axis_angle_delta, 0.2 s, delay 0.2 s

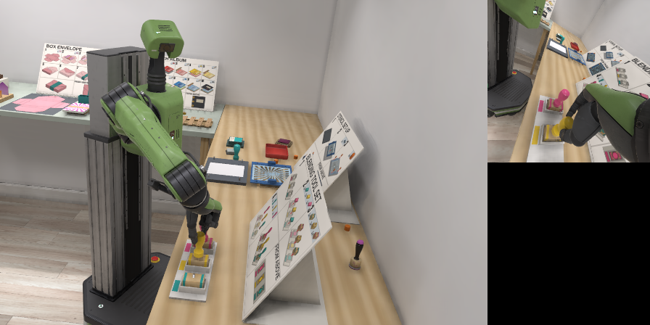R 484 -424 103, -3 0 -100, 4 100 0, 13, tips 15 27 124, 15 65 125, 7 45 62, -11 43 55. Base. Camera 901 -1198 675, -35 85 -39, 90 42 10

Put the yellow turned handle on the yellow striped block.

position: 0.0 0.0 -0.3; rotation: -0.54 -0.81 0.24 0.1; gripper: 0.0; thumb: 0.2 1.2 -0.3; index: 0.2 -1.1 -0.3; middle: 0.0 0.0 0.0; ring: 0.0 0.0 0.0
base: 0.0 0.0 0.0
